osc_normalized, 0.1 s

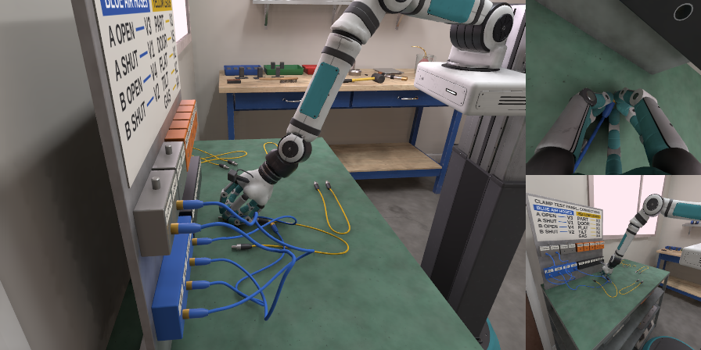R 733 234 24, 67 -1 -74, -24 -95 -21, 15, tips 0 -13 146, 14 -4 147, 8 11 147, -11 17 147, -20 -8 147. Base. Camera 638 1001 520, 1 -90 -45, -100 -1 1

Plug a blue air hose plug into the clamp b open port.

[-0.004, -0.001, 0.022, 0.000, 0.000, 0.000, 1.00, 0.000, 0.038, -0.027, -0.052, 0.018, -0.040, -0.035, -0.046, -0.038, 0.034, -0.044, -0.040, 0.055, 0.018, -0.039, 0.000, 0.000, 0.000]
